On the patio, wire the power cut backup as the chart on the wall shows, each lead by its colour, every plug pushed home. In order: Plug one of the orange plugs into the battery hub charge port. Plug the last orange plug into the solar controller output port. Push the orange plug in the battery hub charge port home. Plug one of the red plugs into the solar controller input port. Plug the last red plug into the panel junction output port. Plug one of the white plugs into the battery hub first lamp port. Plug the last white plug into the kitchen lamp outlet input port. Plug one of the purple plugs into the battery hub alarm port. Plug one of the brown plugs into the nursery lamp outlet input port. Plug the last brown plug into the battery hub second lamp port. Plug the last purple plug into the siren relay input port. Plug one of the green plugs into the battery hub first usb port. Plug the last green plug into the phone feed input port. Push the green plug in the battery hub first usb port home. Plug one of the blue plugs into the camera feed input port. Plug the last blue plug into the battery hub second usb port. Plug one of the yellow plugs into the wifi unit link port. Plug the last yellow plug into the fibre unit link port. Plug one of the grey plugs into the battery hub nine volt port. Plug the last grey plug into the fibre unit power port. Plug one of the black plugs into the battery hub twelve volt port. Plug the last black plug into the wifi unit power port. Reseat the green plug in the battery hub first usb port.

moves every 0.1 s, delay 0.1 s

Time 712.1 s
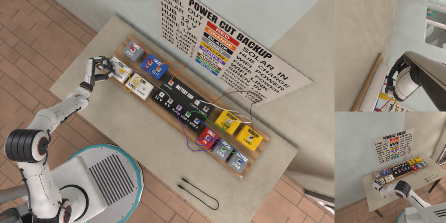C581 R423803366583535544454499589000t523553655i526578657m510564589r485562579l469560572e385688256

Rt500499500i500501500l500500501
Rt499498500i499502500l501500500
R501501499t500498500i500503500l501500500
Rt500497500i500503500
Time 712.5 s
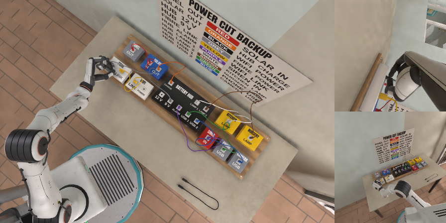C581 R423803366583535544454499589000t523552655i526579657m510564589r485562579l468560573e385688256

Rt500493500i499508500m500499506r501497504l501497503
Rt501495500m499498510r500498504l500498504
Ri499505499m499498511r500497509l501498508
Rt501500500i500501499m499500508r500499506l501500505
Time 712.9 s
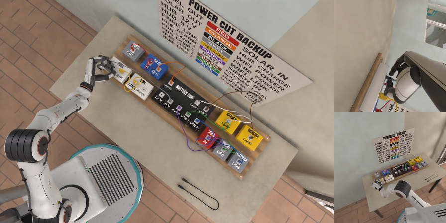C581 R423803366583535544454499589008t524546655i525587657m509562595r486559583l469557575e385688256

Rm500499504l501500503
Rm500500503r500500503l500500502
Rm500501503r500500503l500500502
R500501498r500500503l500500502
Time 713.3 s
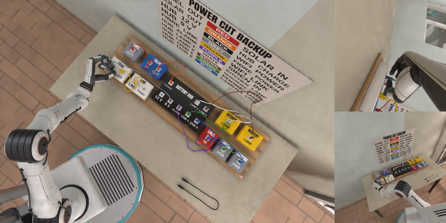C581 R423803366583535544454499589008t524545655i525588657m509561603r486558589l469557581e385688256

R499500497r500500503l501500502
R497498497r500499502
R495497497l501499501
R493498496l500499501
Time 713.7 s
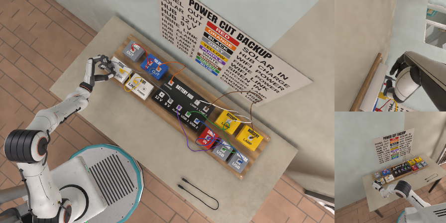C581 R423802365583535544454499589008t524545655i525588657m509562605r486558593l470557583e384687256

R492498495l500499501
R490496494500501500500
R489493493
R488491493
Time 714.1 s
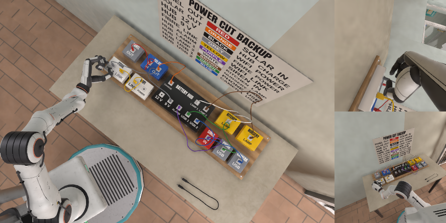C581 R419800363583535543454499589008t524545655i525588657m509562605r486557594l470556585e382685254

R491493494
R496497497
hold
hold
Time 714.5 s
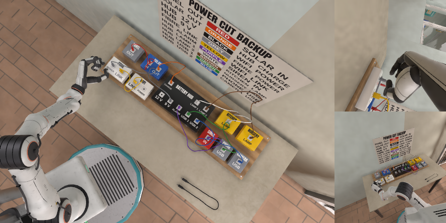C581 R415797361583535543454499589008t524545655i525588657m509562605r486557594l470555585e380683251

R500496497501499501500
R498490494502498501500i500499500
R497482489503498502500
R496475486504497504500
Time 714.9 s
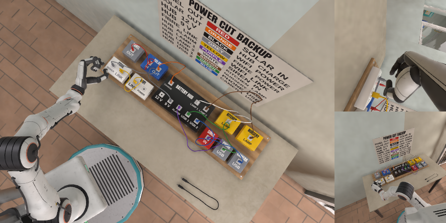C581 R415795360582535545453497588008t525545655i525588657m509562605r486557594l470555585e380681250

R500472482505497506500
R506473480506497506500
R515476478506498507500
R523478476507499509500
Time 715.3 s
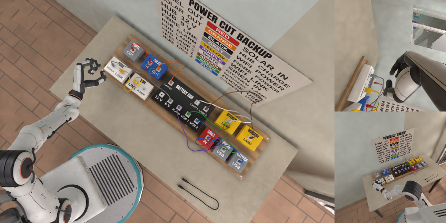C581 R414784354577538551449488585008t525545655i525588657m509562605r486557594l470555585e382672239

R529481475507500510500
R534481474507500511500
R534481475506500510500
R534481474506501510500
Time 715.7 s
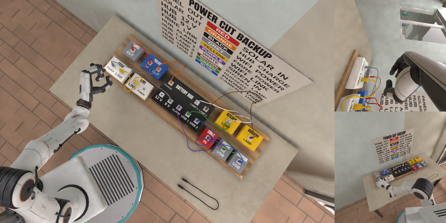C581 R425775343570543557451472582008t525546655i525588657m509562605r486557594l470555585e389665226

R531484475506501510500
R530486476505501509500
R532487475504502509500
R533490473504502510500
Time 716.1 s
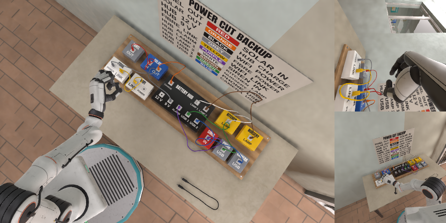C581 R438767333563548561456458579008t525546655i525588657m509562605r486557594l470555585e392661215

R532494471503502510500
R530498468502502510500
R529501467501503511500
R530502468501503511500
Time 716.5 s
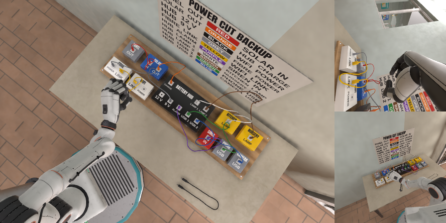C581 R451764321556554562464448578008t525546655i525588657m509562605r486557594l470555585e395660207

R529502470501503510500
R528502471500503509500
R529502470500504510500
R531501468500504510500
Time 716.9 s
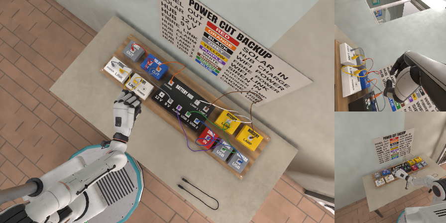C581 R463765307549562561475442578008t525546655i525588657m509562605r486557594l470555585e397659202

R531501468499503510500
R531502467498503511500
R529504468498503511500
R528505468498503510500
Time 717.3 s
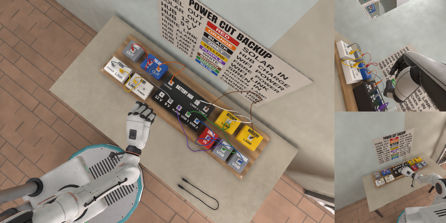C581 R475765293541569559488439579008t525546655i525588657m509562605r486557594l470555585e400659199

R526509466497503511500
R522512465496503512500
R518513465496503512500
R514514466496502512500
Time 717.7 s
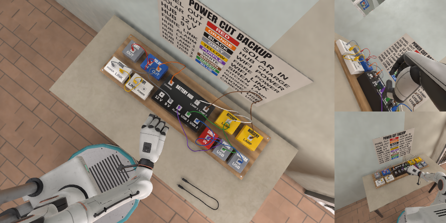C581 R485768278531577556501441581008t525545655i525588657m509562605r486557594l470555585e405660196

R515515465495502512500
R518516464495503513500
R518517463494503513500
R517517463494502513500
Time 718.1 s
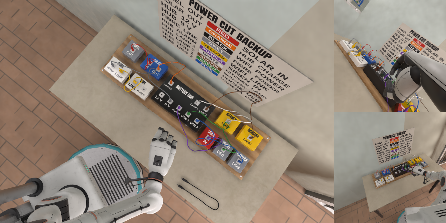C581 R491775263517584551514447584008t525546655i525588657m509562605r486557594l470555585e412662193

R516516463493502512500
R516516464493502512500
R515516466492502512500
R515517468492502511500
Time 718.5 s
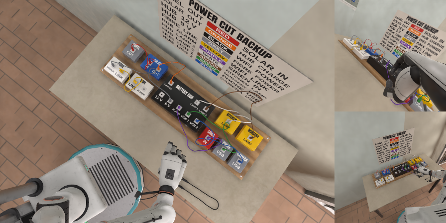C581 R497781247502590543525458587008t525546655i525588657m509562605r486557594l470555585e420666189

R515517467492503510500
R515518465493503510500
R513519464494504509500
R512521463494505508500
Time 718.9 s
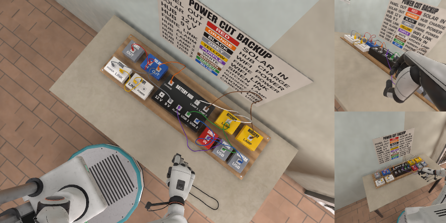C581 R503789231488593534535472589008t525545655i525588657m509562605r486557594l470555585e428670185

R511522462494505507500
R510521463495505506500
R510520464495506506500
R509518467496505505500
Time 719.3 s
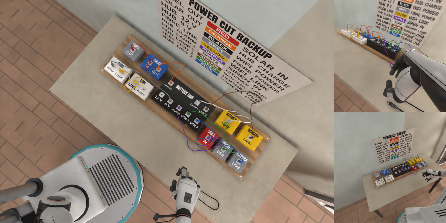C581 R507797215479593529544482588008t525546655i525588657m509562605r486557594l470555585e436676179

R509518469496504505500
R509517472496504504500
R506513480497503503500
R503508487
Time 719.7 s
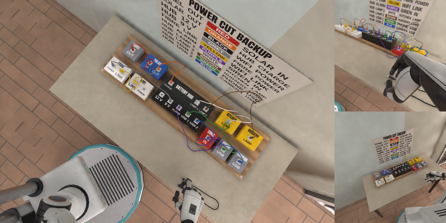C581 R511805201473593527552491585008t525546655i525588657m509562605r486557594l470555585e441682173

R502505494498500500500
hold
hold
hold
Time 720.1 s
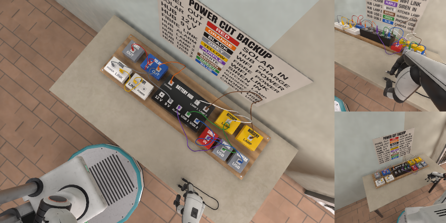C581 R512807197472593525553493585008t525546655i525588657m509562605r486557594l470555585e443684172

hold
hold
R499501501
hold
R499501501
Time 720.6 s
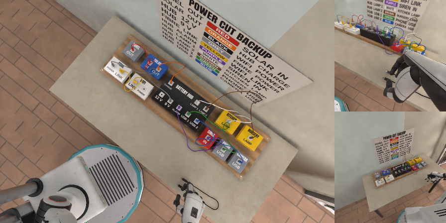C581 R512807198472593525553493585008t525546655i525588657m509562605r486557594l470555585e442684172

hold
hold
R499503501
R500505502500501500500t500501500i500499500
R500508503
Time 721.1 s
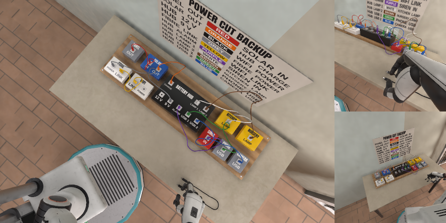C581 R512807198472593525553493585008t525546655i525588657m509562605r486557594l470555585e442683172

R501510503
R501512504
R501513505
R501514505500501500500
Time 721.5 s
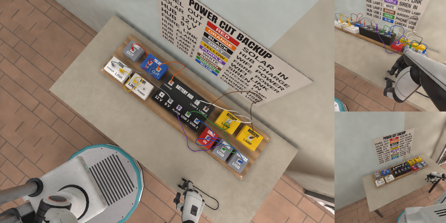C581 R513810199472593525553493584007t525546655i525587657m509562605r486557594l470555585e444685172

R502514504
R502512504
R502511504500501499500
R502507502
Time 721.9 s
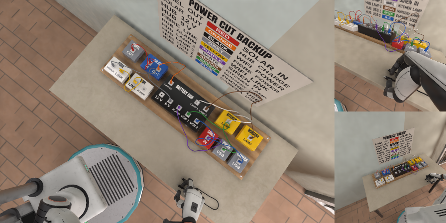C581 R513816201472593525554494584007t525546655i525587657m509562605r486557594l470555585e447688172

R500505501
hold
R499502501
hold
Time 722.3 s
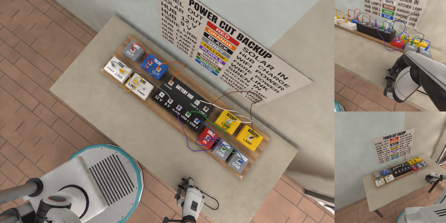C581 R514818202473593525555493584007t525546655i525587657m509562605r486557594l470555585e448689173

hold
hold
hold
R500502500
hold
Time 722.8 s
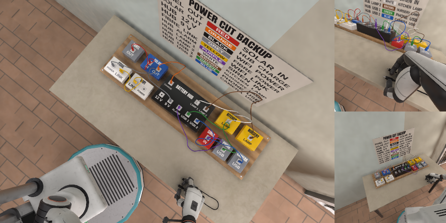C581 R514818202473593525555493583007t525546655i525587657m509562605r486557594l470555585e448689173

R499503500
hold
hold
R499502500
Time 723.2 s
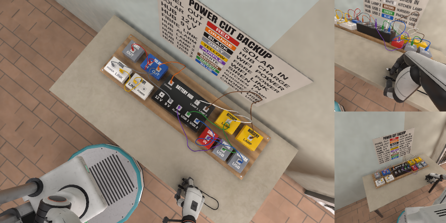C581 R514818202473593526555493583007t525546655i525587657m509562605r486557594l470555585e448689173

hold
hold
hold
Ri499500500
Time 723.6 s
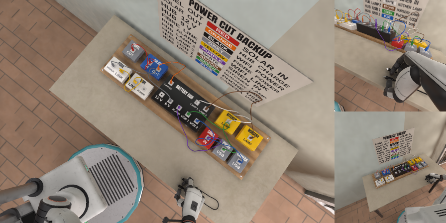C581 R514818202473593526555493583007t525546655i525587657m509562605r486557594l470555585e448689173

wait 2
Ri500499500
Rt500505500i501495500
R500502500501500500500
Ri501495500
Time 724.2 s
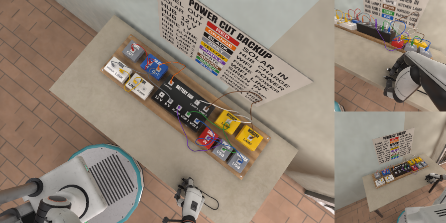C581 R514818202473593526555493583005t525548655i525585656m509562605r486557594l470555585e448689173

R500502499501500500500t500503500i500495500
R500502499501500499500t500503500i500495500
Rt500503500i500495500
Rt500499500i500499500
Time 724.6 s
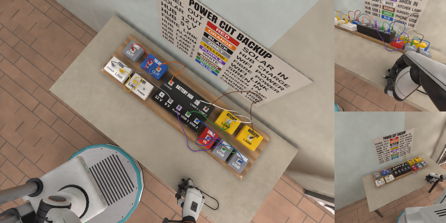C581 R514818202474592527554491583000t525553655i526579657m509562605r486557594l470555585e448690172

Rt500502498i500498498m500500499r500500499l500500499
Rt500505497i501495497m500500495r500500496l501500496
Rt500506497i501494497l501501496
Rm500500495r500500496l501501496
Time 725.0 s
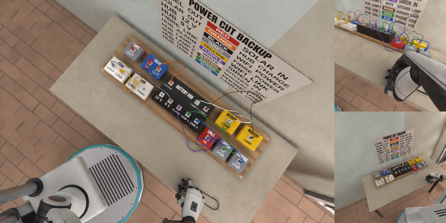C581 R514818202474593528554490583000t525552655i526579656m509562603r486557592l470556583e448690172

Rt501507497m500500496r500500496l501501496
Rm500500496r500501496
Rm500500496r500501496l500501497
R500501500m500500496r500501496l500501497
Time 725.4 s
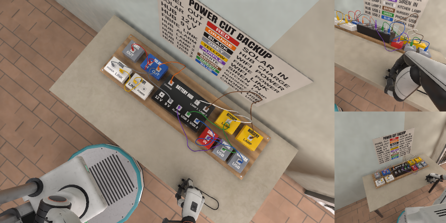C581 R514818202474593528554490583000t525552655i526579657m509562597r486557586l471557578e448690172

R500500500t500508496i501493496m500500496r500501496l500501497
R499499500m500500496r500501496l500501497
R499496500t500505498i501495498m500501496
R500494500t500503498i500497498r499502498l500501499
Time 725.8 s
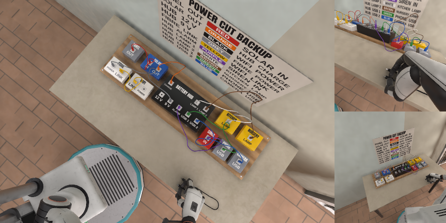C581 R514818202474593527554491583000t525552655i526579657m509562592r486558582l470558574e448689172

R500492500m500501500r499502500
R500490500m500500502r499501501l500500501
R499489500
R499488500
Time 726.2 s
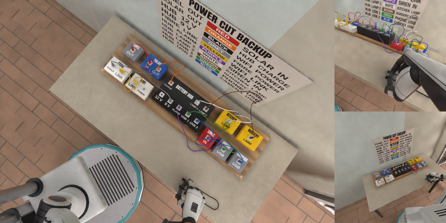C581 R514814202474593527555491583000t525552654i526579656m509563590r486560581l469559573e446687172

R500487500
R500486500
R500488500
R500491500
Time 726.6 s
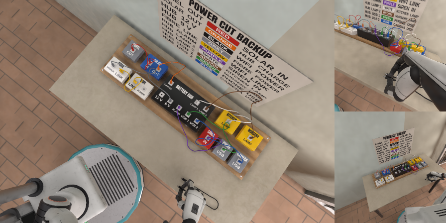C581 R514808202474593527555491583000t525552654i526579656m509563591r485560581l469559574e443684173

R500494500
hold
R499501500
hold
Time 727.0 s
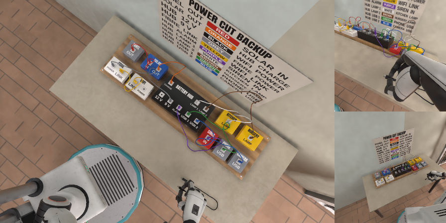C581 R514805202474593527555491583000t525552654i526579656m509563591r485560581l469559574e442683173

hold
R499500502
R499498504500499498500
R499493509501498496500
R499488515502497494500
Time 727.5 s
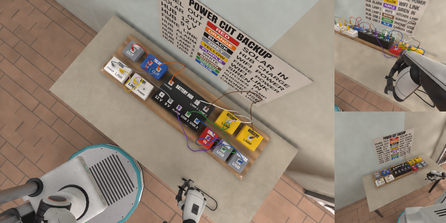C581 R514804203475593527553490584000t525552654i526579656m509563591r485560581l469559574e442682174

R499486518502497492500
R499486520502497492500
R498485521502496491500t500503499m500500501r500500501l501499501
R498484522502496490500i501496499
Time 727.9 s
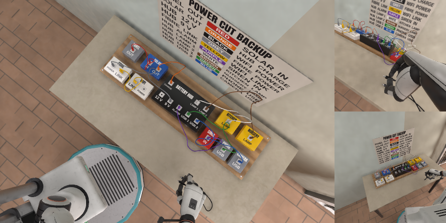C581 R515797211485595529548481586000t525552654i526579656m509563591r485560581l469559574e437678177

R498484524503496490500t500504498i501495498m500500499r500501499l501500500
R498485524503496490500t500503499i500496499m500500499r500501499
R496487524503496490500t500504499i500496498
R494489523503496490500i501497498
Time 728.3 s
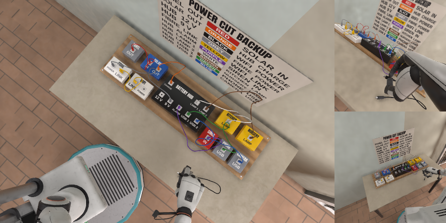C581 R514790222498595531539472588000t524552655i526579657m509563591r486560582l469559574e431673181

R493491523503496490500i501496498
R492491524503497489500
R492491526503497489500t501505498r500501499l500500499
R492492526503496488500t500504498
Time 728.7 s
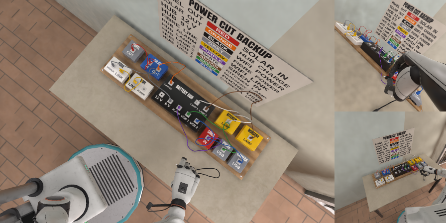C581 R512785232512593535529463589000t524552655i526579657m509563591r486560582l469559574e425669185

R492492526502496488500m500501499
R492492527502496488500t501505498i501495497r500500499
R492492528502496488500t501504498m500501499r500500498l500501499
R492491527502497488500t501505498m500500499
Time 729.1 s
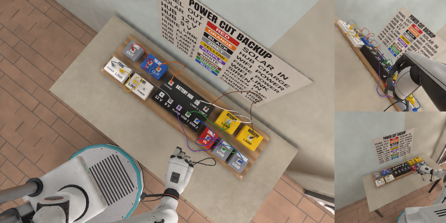C581 R510781244526589538516457589000t525553655i526579657m509564590r486561581l469559573e420666189

R492491525501497489500t500504498
R492492524501497489500i500496498
R492494524500497489500m500500501r500500501l501499501
R491494526500496489500
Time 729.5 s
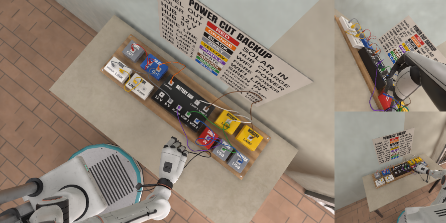C581 R507777255539583540505455589000t525552655i526579657m509564589r486561579l468560572e414663192

R490496527500496489500t500503498
R489498526500496488500t501504498
R488499526500496488500t501505498i501495497
R489499524499497490500r499500499
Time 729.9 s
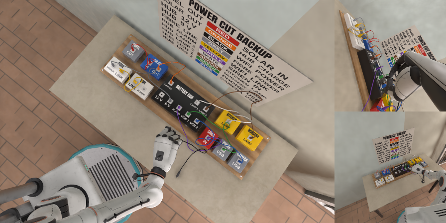C581 R503774267551576541492457590000t525552655i526579657m509564590r486561581l469559573e411662195

R489500524499497490500t500505498m500500499l500501499
R488500526499496489500t500506497
R487500527498496489500i501494497r500501499
R487498527498496489500i501495497
